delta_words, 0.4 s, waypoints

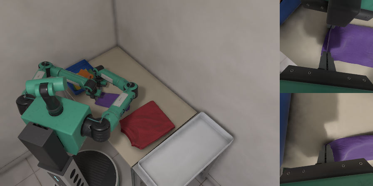R -334 1521 1198, -6 96 -27, 98 0 -20, 2. L -353 1488 1104, 3 99 16, 98 0 -20, 2. Base. Camera 1543, 0 79 61, 100 0 0

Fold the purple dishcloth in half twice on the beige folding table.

R right 0 close 1 L left 5 down 12 near 6 tipnear 3 tipleft 1 open 27 B500500500
